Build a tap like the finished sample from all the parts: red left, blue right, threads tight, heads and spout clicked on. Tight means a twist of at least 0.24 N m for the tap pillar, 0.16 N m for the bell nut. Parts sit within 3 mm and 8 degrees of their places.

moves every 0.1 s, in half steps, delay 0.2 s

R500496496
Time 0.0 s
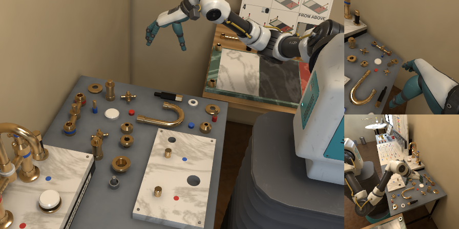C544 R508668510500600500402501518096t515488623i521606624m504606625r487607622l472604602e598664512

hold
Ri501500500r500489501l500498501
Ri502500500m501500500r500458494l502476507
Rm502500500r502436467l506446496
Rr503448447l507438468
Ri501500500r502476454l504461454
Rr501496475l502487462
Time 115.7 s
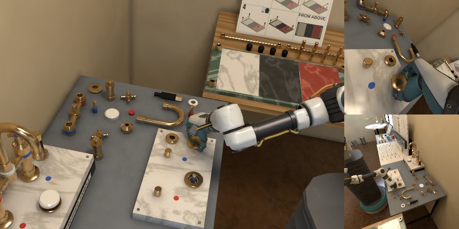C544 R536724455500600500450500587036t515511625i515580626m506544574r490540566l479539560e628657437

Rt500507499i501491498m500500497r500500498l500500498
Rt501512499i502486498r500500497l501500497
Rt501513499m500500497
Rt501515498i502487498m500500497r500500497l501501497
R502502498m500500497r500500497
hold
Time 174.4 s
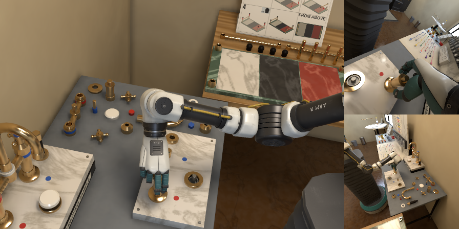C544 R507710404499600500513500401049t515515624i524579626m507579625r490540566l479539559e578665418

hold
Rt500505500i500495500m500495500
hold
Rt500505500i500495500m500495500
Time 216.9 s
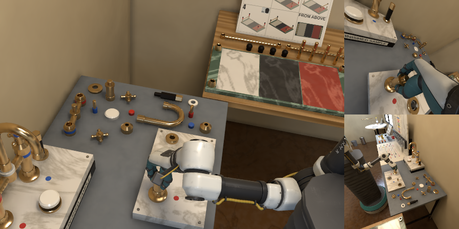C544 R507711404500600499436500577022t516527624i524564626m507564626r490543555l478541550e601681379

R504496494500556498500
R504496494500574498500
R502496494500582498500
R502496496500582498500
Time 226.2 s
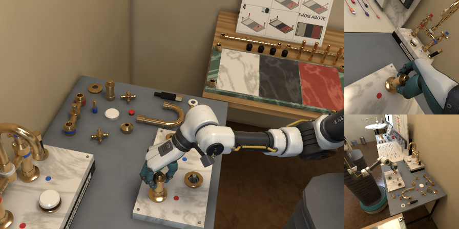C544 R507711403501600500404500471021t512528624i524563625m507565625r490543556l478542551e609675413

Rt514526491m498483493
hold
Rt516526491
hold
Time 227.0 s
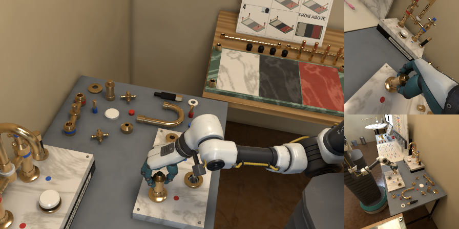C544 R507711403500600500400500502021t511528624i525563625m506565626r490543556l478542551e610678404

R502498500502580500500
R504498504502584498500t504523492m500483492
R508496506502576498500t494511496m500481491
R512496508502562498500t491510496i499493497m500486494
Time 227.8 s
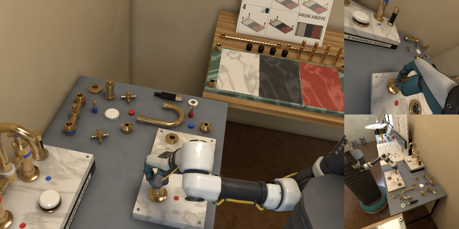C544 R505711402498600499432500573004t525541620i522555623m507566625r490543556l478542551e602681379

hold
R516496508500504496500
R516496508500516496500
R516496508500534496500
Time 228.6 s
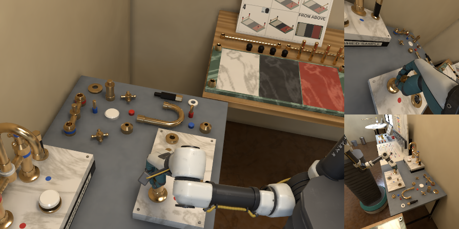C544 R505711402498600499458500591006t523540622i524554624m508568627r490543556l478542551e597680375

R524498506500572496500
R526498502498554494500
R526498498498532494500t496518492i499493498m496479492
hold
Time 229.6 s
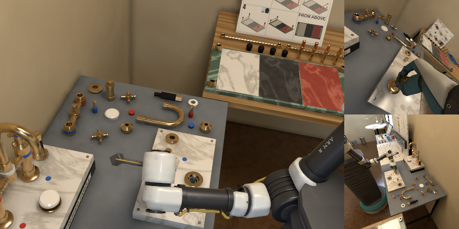C544 R504710404498600500515500599004t523539622i523551623m508567628r490543556l478542551e582676372

Rt498495500i499505500m500504499
Rt494480501i499521501m499511497r500498504l500500503
Rt493472502i499529501m499515496r500499504l500499503
Rt494480502i498531500m498511497r500498507l501498506
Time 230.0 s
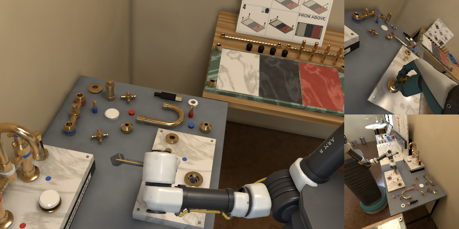C544 R504710403498600500515501599013t522535622i524555623m509573628r490543556l478542551e582676372

Rt496491501i499517500m498502500r500500504
Ri500502500r500500504l500500503
Ri501495501m500496501r500500502l500500502
Ri501494501r500500502l500500502
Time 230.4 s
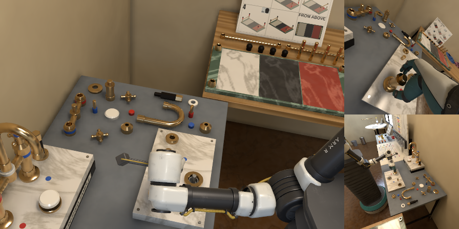C544 R508711404500600500516501599058t516513624i523587624m506584625r490541563l479539557e583676372

Rl501499502
Rr500500501
Rr500499501
hold
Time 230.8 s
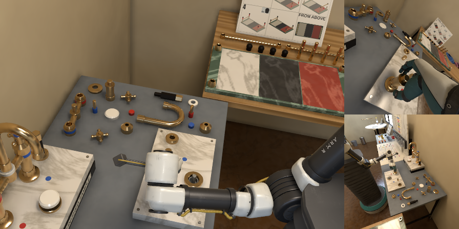C544 R507711403500600499516501599053t515513624i524581625m507581626r490541565l479539559e582676372

R502498498500488500500r500499501
R500498498500470500500
R502498498500444500500
R502498498500416500500
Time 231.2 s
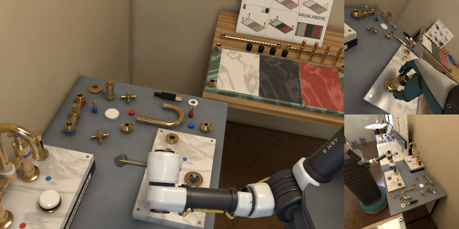C544 R507711403500600499511501599053t515513624i524580625m507581626r490540566l479539560e583676372

R504498498500400502500
R502496500500394502500
R502496500500392502500
R500496500500392502500
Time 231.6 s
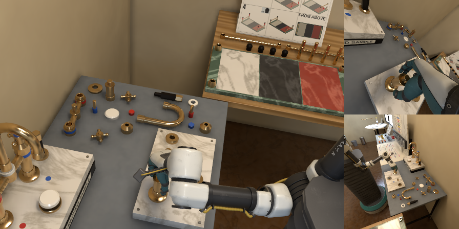C544 R507711403501600499455501590053t515513624i524580625m507581626r490540566l479539560e594680374

R500496498500394502500
R500496498500392502500
R500498498498394500500
R500498498498394500500
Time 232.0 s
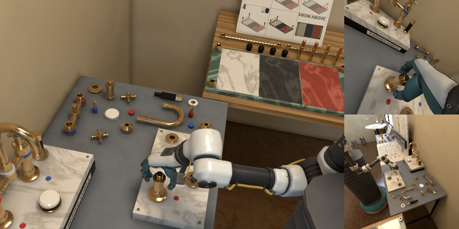C544 R507711403501600500407500537053t515513624i524580625m507581626r490540566l479539560e607681389

R500496498498404500500
R500496496498424500500
R500496496498442500500
R502492494498452500500
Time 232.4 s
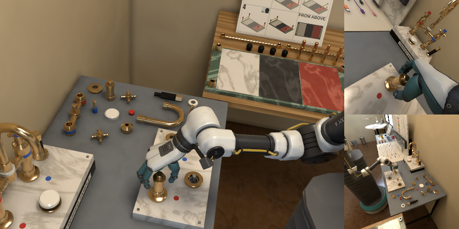C544 R508711404500600501405501470053t515513624i524580625m507581626r490540566l479539560e609675413

R504492494498466500500
hold
hold
R500496498500500500500
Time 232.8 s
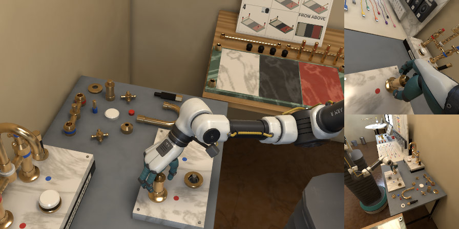C544 R508710403500600500418500443053t515513624i524580625m507581626r490540566l479539560e606670423

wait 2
Rt500498501i500504501m500501500r500500501
Rt500490501i499512502m499508501r500498512l500499504
Rt500481500i498517501m498517501r498513541l500501526
Rt500478498i497520498m498522500r497541554l497524546
R500498498m498518499r497565541l492559540
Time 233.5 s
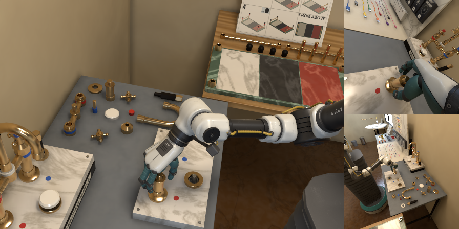C544 R508710403500600500418500443059t515510625i524585627m507582626r490539569l479539560e605669423

Rt500492498i499507498r497554519l493563517
Rr501528501
Rr501512498l500515494
Rt500504501i500496501m500495500r501499499l500486504
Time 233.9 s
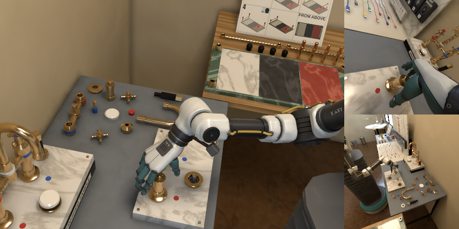C544 R508710403500600500418500443096t515489623i521603625m504605626r487595624l473588609e605669423

Ri500496501r500498499l500499501
Rt500506501i500493501
Rt500507500i500495500m500496499r500496500l501499501
Ri500495500m500496500r500495500l501492503
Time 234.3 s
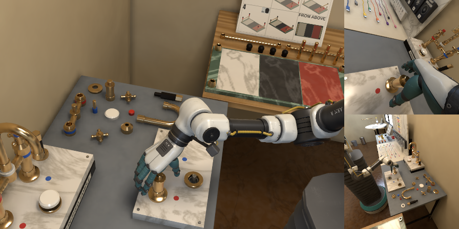C544 R508710403500600500418500443096t515491624i521602625m504602626r487601622l472593607e605669423

Rt500505500i500496500m500496500r500495500l500496502
Rt500506500i500496500m500495500r500495500l500497501
Rt500507500i500496500m500495500r500495500l500493501
Ri500496500m500495500r500495500
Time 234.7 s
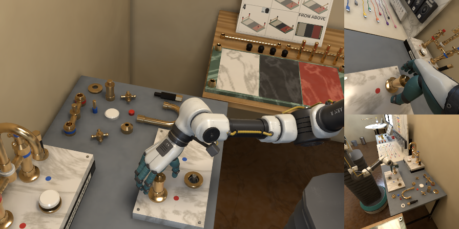C544 R508710403500600500418500443082t515499624i521595626m504597626r487595622l472593608e605669423

Rt500506500i500496500m500495500r500495500l500493500
Rt500506500i500496500m500495500r500495500l500495500
Ri500496500m500495500r500495500l500495500
Rt500505500i500496500m500495500r500495500l500494500
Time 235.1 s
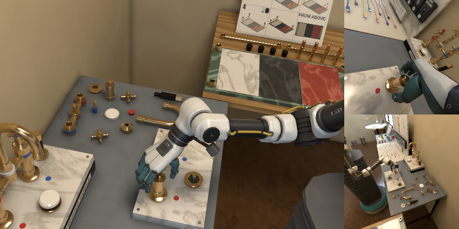C544 R508710403500600500418500443071t515505624i521590626m504592625r488590622l473584609e605669423

Rt500505500i500496500m500495500r500495500l500495500
Ri500496500m500495500r500495500l500495500
Rt500504500i500496500m500495500r500495500l500495500
Rt500504500i500496500m500495500r500495500l500495500
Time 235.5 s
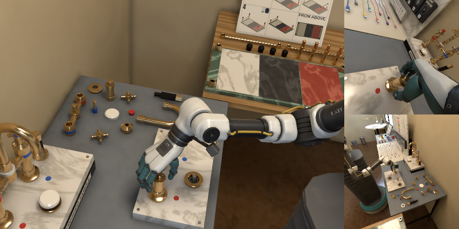C544 R508710403500600500418500443057t515512624i521585626m504585625r488583622l473577609e605669423

Rt500504500i500495500m500495500r500495500l500495500
Rt500504500i500495500m500495500r500495500l500495500
Rt500504500i500495500m500495500r500495500l500495500
Rt500504500i500495500m500495500r500495500l500495500
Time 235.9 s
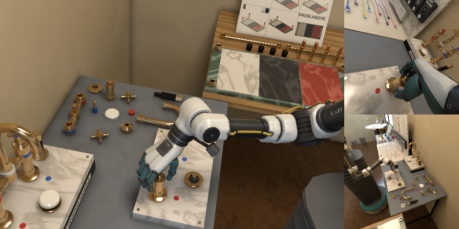C544 R508710403500600500418500443047t515517624i521579626m504579625r488577622l472571609e605669423

Rt500504500i500495500m500495500r500495500l500495500
Rt500504500i500494500m500495500r500495500l500495500
Rt500504500i500494500m500495500r500495500l500495500
Rt500504500i500494500m500495500r500495500l500495500
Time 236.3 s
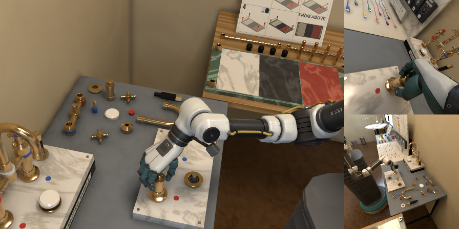C544 R508710403500600500418500443037t515521624i521573626m504572625r488571622l472565609e605669423

Rt500504500i500494500m500495500r500495500l500495500
Rt500504500i500494500m500495500r500495500l500495500
Rt500504500i500494500m500499500r500495500l500495500
Rt500506499i500496499m500497499r500496500l500502500
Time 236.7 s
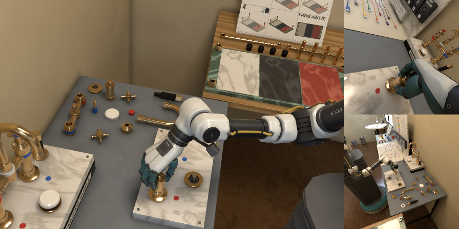C544 R508710403500600500418500443027t515525624i521567626m504568626r488565622l472559609e605669423

Rt501520494i500490496m500494497l501506500
Rt502527491i500486495m500491497
hold
Rt502525491i499486495m500490497r500498500l500499500
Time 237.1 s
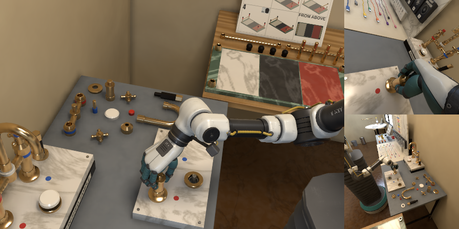C544 R508710403500600500418500443022t516528624i521564625m504566625r488560622l472560609e605669423

Rt502525491i498486495m501489496
R498498498500506500500
R498496498500516500500t502526490i498485495
R498496500500520500500t503530488i499483494m501488496
Rt504533485i499481493m500486495
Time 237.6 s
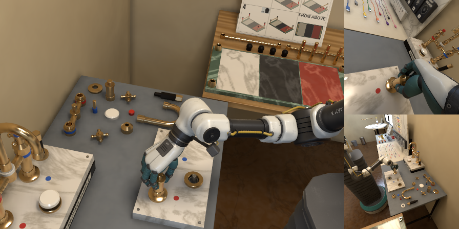C544 R508710403500600500417500444021t515529624i521563625m504567626r488558622l473560609e606669423

R498496500t505535485
hold
Rt506534485m501485494
hold
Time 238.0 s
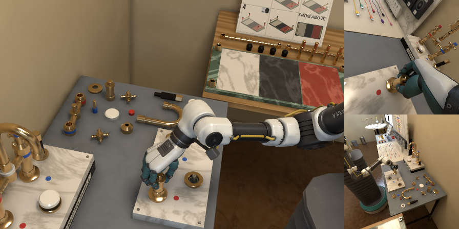C544 R508710403500600499413500451020t514530624i522562625m503567626r488558622l473560609e607670422

hold
R496498500502514500500
R496498500502524500500
hold
R496498500500508500500t508534484
hold
